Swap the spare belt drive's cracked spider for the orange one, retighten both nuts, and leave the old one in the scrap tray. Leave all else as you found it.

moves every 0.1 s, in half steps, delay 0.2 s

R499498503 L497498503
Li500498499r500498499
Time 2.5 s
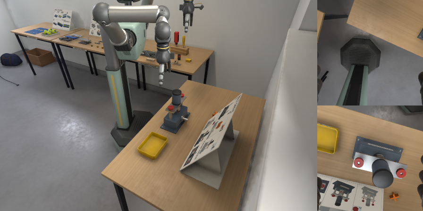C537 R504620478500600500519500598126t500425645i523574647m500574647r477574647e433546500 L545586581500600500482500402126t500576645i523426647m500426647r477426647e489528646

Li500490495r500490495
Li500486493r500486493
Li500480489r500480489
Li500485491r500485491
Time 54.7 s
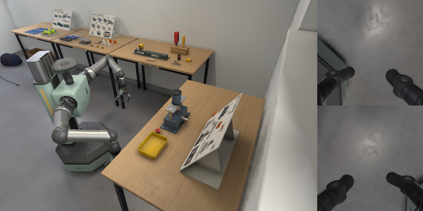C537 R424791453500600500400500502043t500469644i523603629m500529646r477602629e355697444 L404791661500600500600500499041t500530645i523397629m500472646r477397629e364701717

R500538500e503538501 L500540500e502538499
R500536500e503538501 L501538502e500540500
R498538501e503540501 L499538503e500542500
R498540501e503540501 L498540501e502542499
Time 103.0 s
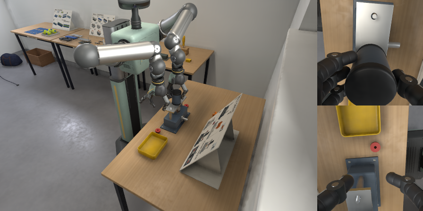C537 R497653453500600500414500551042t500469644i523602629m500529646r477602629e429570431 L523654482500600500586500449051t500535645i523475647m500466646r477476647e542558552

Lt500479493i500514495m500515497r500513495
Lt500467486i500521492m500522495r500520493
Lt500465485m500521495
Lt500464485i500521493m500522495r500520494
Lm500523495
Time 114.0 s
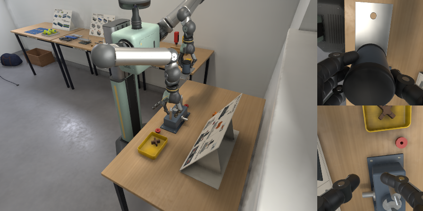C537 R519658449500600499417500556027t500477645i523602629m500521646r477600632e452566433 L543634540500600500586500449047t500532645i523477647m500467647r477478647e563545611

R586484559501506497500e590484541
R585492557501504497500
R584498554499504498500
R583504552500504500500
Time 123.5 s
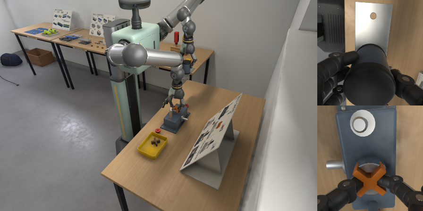C537 R523678481500600500414500551011t500484643i523580645m500513645r477578645e473573437 L543634540500600500586500449047t500532645i523477647m500468646r477478647e563545611

Rt500499500i500501500m500500501
Ri500501500m500501500
R496502501t500499500
Rt500499500
Rt500497500m500501500
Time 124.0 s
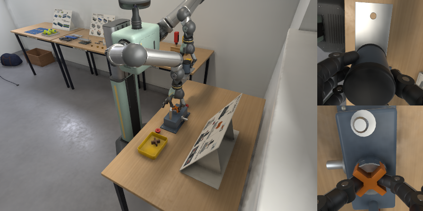C537 R523678481500600500414500551016t500482644i523580645m500516646r477578645e473573437 L543635540500600500586500449047t500532645i523477647m500468646r477478647e563545611

Rt500492500i500507496m500508500r500508496
Rt500489501i500513492m500511501r500514493
Ri500514492r500514492
R499490503t500496501i500513491m500504501r500513491 L495492491
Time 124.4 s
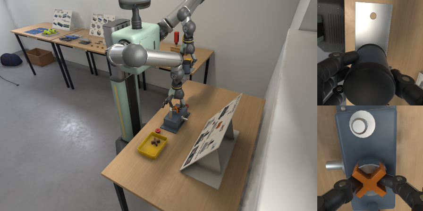C537 R523678481500600500414500551028t500476644i523586641m500522646r477585642e473574437 L543635540500600500586500449047t500532645i523477647m500468646r477478647e563545611

R499476503i500511492r500512491 L486490467
R498464501 L477488440
R495456498i500505496r500505496 L470488419e477490415
R488446489r500502498 L466490408e469490405
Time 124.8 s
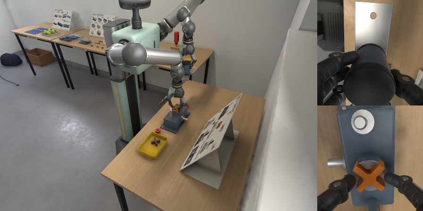C537 R523674482500600500414500551037t500472645i523600631m500526647r477601631e472571437 L540634533500600500586500449047t500532645i523477647m500468646r477478647e562545603

R476434479 L463490405e464496402
R462436462 L464492407e460502408
R451444449e418482484 L465494404e454504408
R441458440e412480490 L466498406e450508411
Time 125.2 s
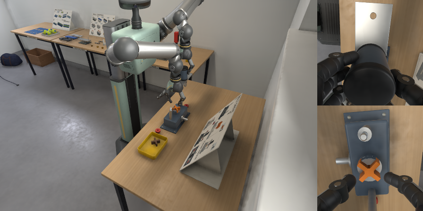C537 R518661476501600500414501551037t500472645i523603629m500526647r477602629e460566435 L533634512500600501586501449047t500532645i523477647m500468646r477479647e555544582

R437470435e409492489 L466502406e447516413
R438480437e415512487 L468512414e448522416
R442486442 L472522425e454528427
R454490452 L479532446e468530443
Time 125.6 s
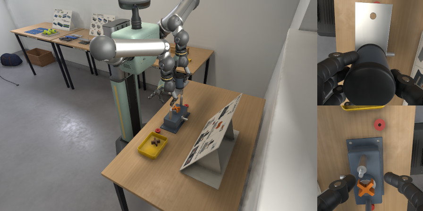C537 R505654462501600500414500551037t500472645i523603629m500526647r477602629e439565432 L526636490500600501586501449047t500532645i523477647m500468646r477479646e543547563

R467494467 L489536474e487528462
R481496483 L498530494e500520481
R493496498 L504522505e505516490
L502514506e502510493
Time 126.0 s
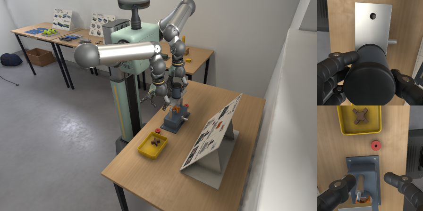C537 R497653453501600501414500551037t500472645i523603629m500526647r477602629e428570431 L522645482500600500586500449047t500532645i523477647m500468646r477479646e540553554

Le498504494
hold
hold
R499498503
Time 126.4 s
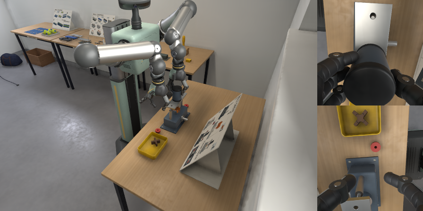C537 R497653453500600500414500551037t500472645i523603629m500526647r477602629e428570431 L523648482500600500586500449047t500532645i523477647m500468646r477479646e541554554

hold
hold
R499498504 L500492506
hold
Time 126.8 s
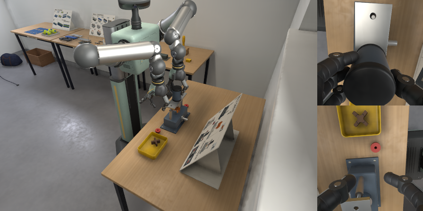C537 R497653453500600500414500551037t500472645i523603629m500526647r477602629e428570431 L523648482500600500586500449047t500532645i523477647m500468646r477479646e541554554

hold
R499496504
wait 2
L499494503
L497496503499502498500
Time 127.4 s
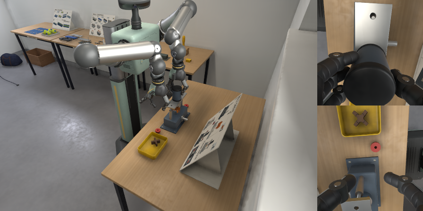C537 R497653453500600500414500551037t500472645i523603629m500526647r477602629e428570431 L523648482500600500586500449047t500532645i523477647m500468646r477479646e541554554

L497500503
L499500503
L499502503
L499506503
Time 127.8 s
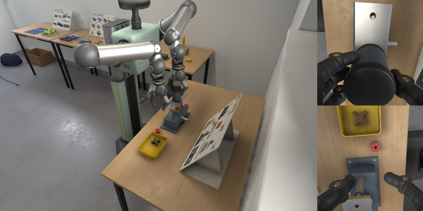C537 R497653453500600500414500551037t500472645i523603629m500526647r477602629e428569431 L523649482500600500586500448047t500532645i523477647m500468646r477479646e541555554

L499510503
L499492503
hold
hold
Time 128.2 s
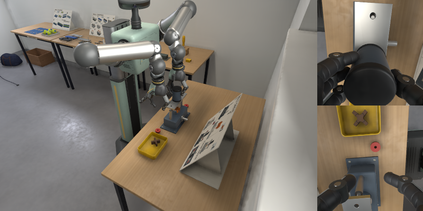C537 R497653453500600500414500551037t500472645i523603629m500526647r477602629e429570431 L523649482500600500586500448047t500533645i523477646m500468646r477479646e541555554

hold
hold
hold
L497486503
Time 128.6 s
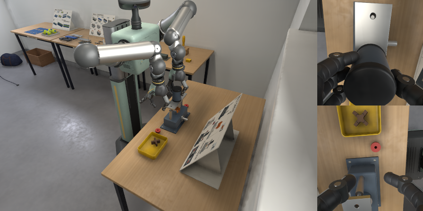C537 R497653453500600500414500551037t500472645i523603629m500526647r477602629e428570431 L523649482500600500586500448047t500533645i523477646m500468646r477479646e541555554

L497478503501500502500t500465487i500520494r500518494
hold
hold
hold
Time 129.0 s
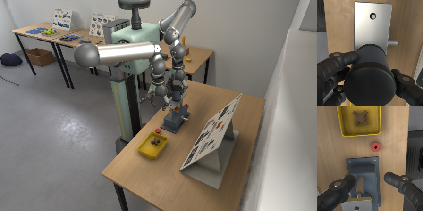C537 R497653453500600500414500551037t500472645i523603629m500526647r477602629e428570431 L522647482500600500586500448047t500533645i523477647m500468646r477479646e540554554

hold
L501494502500502500500
L501498502
L499500503499502498500
L497502503
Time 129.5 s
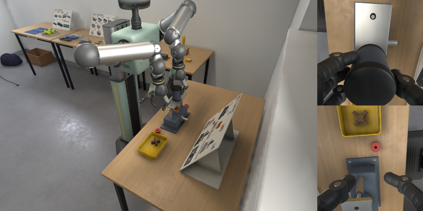C537 R497653453500600500414500551037t500472645i523603629m500526647r477602629e428570431 L523647482500600501585501448047t500533645i523477647m500468646r477479646e540554554

L498502505
L499502504
L501500504
L499500504
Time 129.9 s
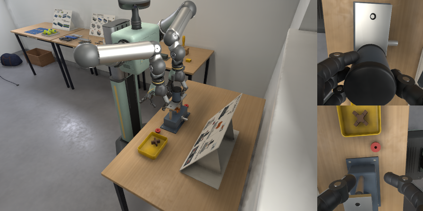C537 R497653453500600500414500551037t500472645i523603629m500526647r477602629e428570431 L523650482500600500585500447047t500533645i523477647m500468646r477479646e540555553

L499500504
L499502503
L499502503
L499502503
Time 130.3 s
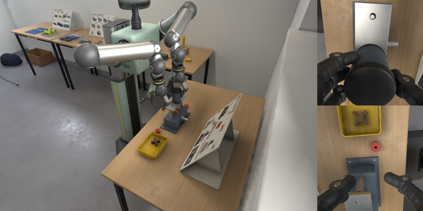C537 R497653453500600500414500551037t500472645i523603629m500526647r477602629e428570431 L523652482500600500585500447047t500533645i523477647m500468646r477479646e541556552

L501502504
L501502504
L499502504
L499502504
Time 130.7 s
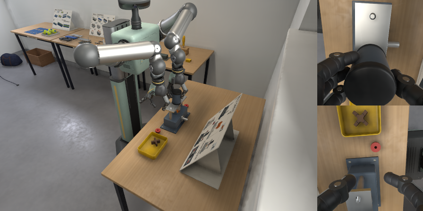C537 R497653453500600500414500551037t500472645i523603629m500526647r477602629e428570431 L523654482500600501585500447047t500533645i523477647m500468646r477479646e541558552

L499502504
hold
hold
L501492502
hold
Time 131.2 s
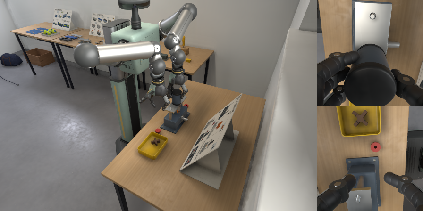C537 R497653453500600500414500551037t500472645i523603629m500526647r477602629e429570431 L523654481500600500585500447047t500533645i523477647m500468646r477479646e542558552

hold
hold
hold
hold
L499500503t500469491i500508498m500521495r500505498
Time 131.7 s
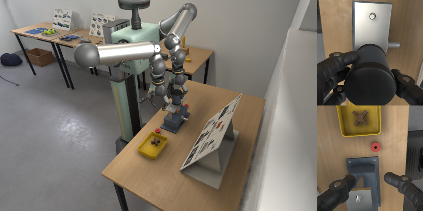C537 R497653453500600500414500551037t500472645i523603629m500526647r477602629e429570431 L523654481500600501585500447047t500533645i523477647m500468646r477479646e541558552

Lt500485500i500494503m500506502r500490504
Lt500511506i500458502m500486504r500452501
Lt500537502i500433489m500467502r500428487
L498502505t500544498i500435481m500463498r500435479
Lt500531496i500460481
Lt500517495i500482488r500484489
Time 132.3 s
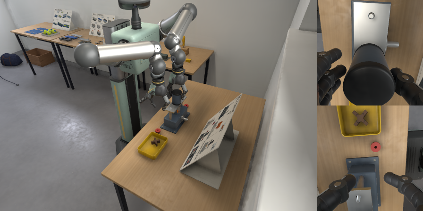C537 R497653453500600500414500551037t500472645i523603629m500526647r477602629e429570431 L523654481500600500585500447088t500550650i523427647m500445651r477423645e541558552

hold
Lt500505498
R498512505500498500500t500498500m500502500 L499486503t500499499i500497497m500503500
R494536508500494500500 L498466505498500501500t500495500m500506500
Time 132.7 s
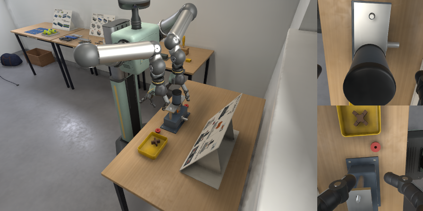C537 R497653453500600500414500551037t500472645i523603629m500526647r477602629e429570431 L523654481500600500585500447126t500573646i523400632m500427647r477397629e542558552

R491562511500488500500 L499452504t500491500m500509500
R489582512500486500500 L499448504t500490499m500510499
R489592512500484500500e517532488 L501458510t500491499m500510499
R491590510499486498500e520528491 L509478520500502500500t500492499m500510499
